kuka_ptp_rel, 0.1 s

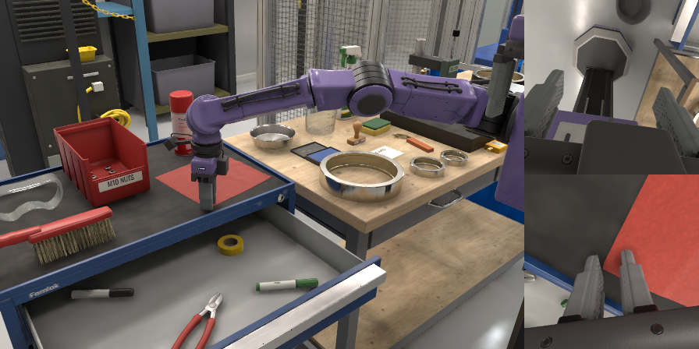R joints 110 24 -35 37 52 -87 -151, 586 -588 137, 3 -2 -100, -71 -71 -1, 21. L joints 144 6 74 66 94 133 -170, 423 -14 474, 0 0 -100, 0 -100 0, 94. Torso joints 762. Camera 1040 226 683, -53 -71 -46, -80 60 0

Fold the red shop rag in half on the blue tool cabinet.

R: PTP_REL {A1 -0.01, A2 0.09, A3 0.00, A4 -0.04, A5 -0.03, A6 0.01, A7 -0.06}
R: GRIP(15.7)
